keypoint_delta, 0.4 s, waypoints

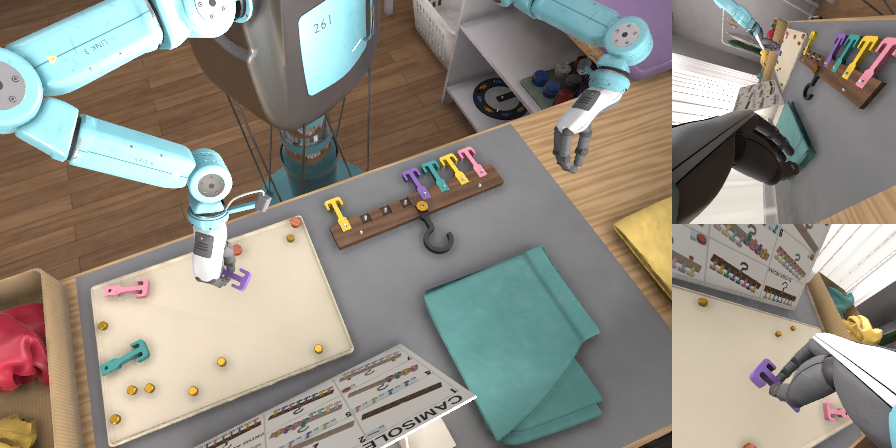R -240 794 347, 5 99 13, -33 14 -93, 0, tips 17 37 124, 16 56 125, 7 45 63. L 422 734 539, 18 86 -47, 86 10 51, 10, tips 15 -34 124, 21 -59 125, 4 -59 125. Base. Camera 880, -4 87 49, 100 5 0

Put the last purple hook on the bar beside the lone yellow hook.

R569493511478496520495498518t502522491i504479490m500500500 L500500500504500502496499498t500500500i500500500m500500500
